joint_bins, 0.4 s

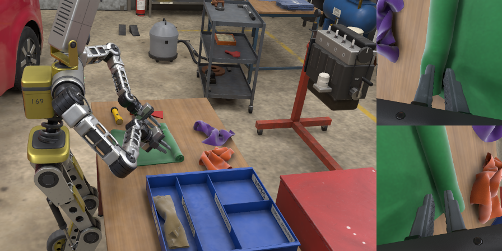R joints 43 30 -79 112 3 -74 -10, 464 -48 48, 73 14 -67, 68 0 73, 15. L joints 79 49 -121 120 5 -57 18, 457 166 46, 72 -14 -68, -68 0 -73, 15. Torso joints 432. Base. Camera 96 -1705 1130, 24 84 -49, 97 -23 7

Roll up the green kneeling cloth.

131 128 131 128 139 127 125 42 133 128 128 127 140 133 123 44 128 128 128 128
